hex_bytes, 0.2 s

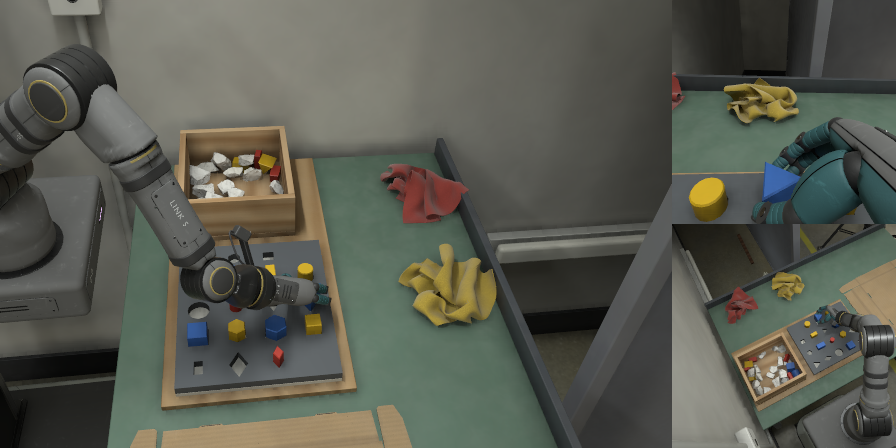R -9 832 745, 18 74 64, 96 -1 -27, 30, tips 13 18 104, 18 60 105, 3 60 105. Base. Camera 897, 3 67 74, 100 -5 0

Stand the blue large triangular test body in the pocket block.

7E87F581F800800800D06800800800800800800800800800800800800
